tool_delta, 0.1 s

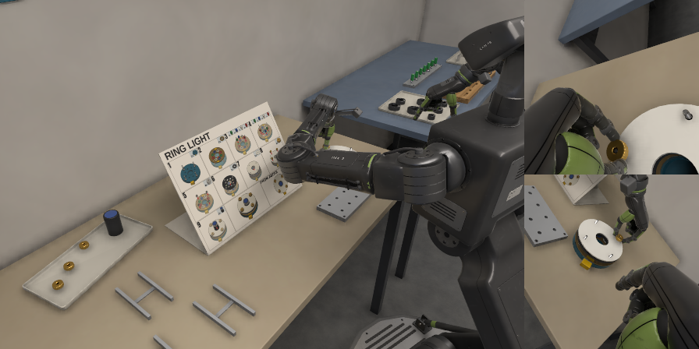R 542 574 1171, -1 100 -1, -98 -1 22, 72, tips 15 -12 123, 15 105 124, 7 44 75, -10 40 67, -21 39 59. L 216 708 1254, 0 100 1, -15 1 -99, 9, tips 13 -30 125, 17 -64 126, 7 -44 72, -10 -41 64, -22 -40 57. Base. Camera 1614, -1 55 83, 100 2 0

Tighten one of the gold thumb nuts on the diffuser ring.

R500500500500500500501t501500500i500500501m500500500r500500500l500500500 L500500500500500500491t496488498i504510497m500500499r500500500l500500500 B500500500
